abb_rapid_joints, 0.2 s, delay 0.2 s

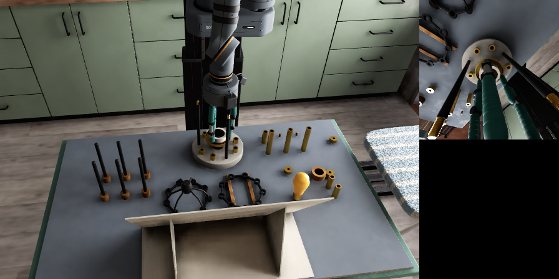R joints -56 80 50 120 -6 12 -19, 437 -2 95, 0 -1 -100, -10 -99 1, 54. Torso joints 876. Base. Camera 1279 -61 863, -72 3 -69, 3 100 1
MoveAbsJ [-56.1,80.3,49.7,120.0,-5.5,11.6,-18.6], vmax, fine, tool0;
g_MoveTo 54.4;
Set_torso [876.4];
Set_base [0.0,0.0,0.0];

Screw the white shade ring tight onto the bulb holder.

MoveAbsJ [-58.9,83.9,50.7,117.3,-3.8,13.8,31.7], vmax, fine, tool0;
g_MoveTo 45.1;
Set_base [0.0,-0.2,0.0];
